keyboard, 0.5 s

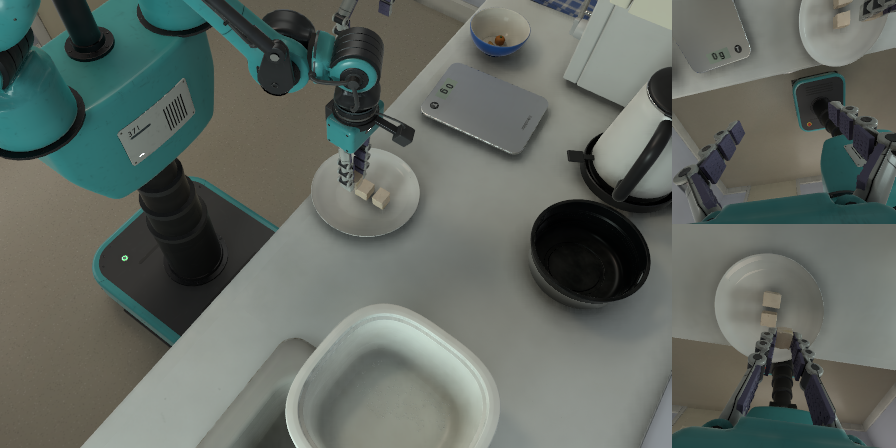R 26 788 573, 0 100 -1, -62 0 -78, 22. L 46 674 794, 0 100 0, -59 0 -81, 116. Camera 878, 0 86 52, 100 1 0

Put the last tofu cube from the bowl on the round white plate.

R> a3 f45 w23 q1 x1
